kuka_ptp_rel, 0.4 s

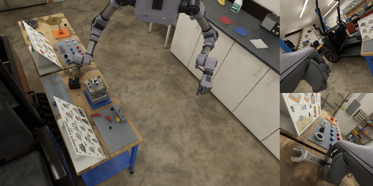R joints -22 34 73 19 -86 151, 102 -598 12, 0 0 -100, -91 -41 0, 3, tips 15 32 109, 22 57 109, 5 44 67, -12 41 59, -27 39 54. L joints -24 41 123 23 -36 23, 436 359 270, 32 -14 -94, -94 9 -34, 0, tips 21 -44 80, 20 -47 125, 5 -44 74, -11 -40 66, -27 -37 60. Torso joints 671. Base. Camera 1279 -36 1256, -62 0 -78, -11 99 9

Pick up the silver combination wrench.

R: PTP_REL {A1 -1.28, A2 0.93, A3 2.50, A4 1.03, A5 -1.22, A6 0.89}
R: GRIP(0.0)
R: SET_thumb({thumb_x -0.2, thumb_y 3.7, thumb_z -2.3})
R: SET_index({index_x -1.1, index_y -2.4, index_z -1.8})
R: SET_middle({middle_x 0.0, middle_y 0.6, middle_z -1.4})
R: SET_ring({ring_x 0.0, ring_y 1.2, ring_z -2.1})
R: SET_little({little_x 0.0, little_y 0.0, little_z -2.2})
L: PTP_REL {A1 0.00, A2 -0.06, A3 0.01, A4 0.00, A5 -0.02, A6 -0.05}
